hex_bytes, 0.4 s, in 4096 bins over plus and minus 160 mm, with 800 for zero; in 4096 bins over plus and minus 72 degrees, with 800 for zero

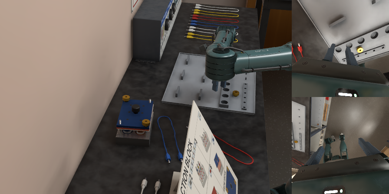R 780 562 1644, 0 100 0, 94 0 35, 110. L 290 814 1413, 0 100 -1, 78 1 63, 34. Base. Camera 889, 1 52 85, 100 -2 0

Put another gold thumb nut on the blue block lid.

800800800800800800000760B6789B7F17FF5EDB0B800800800
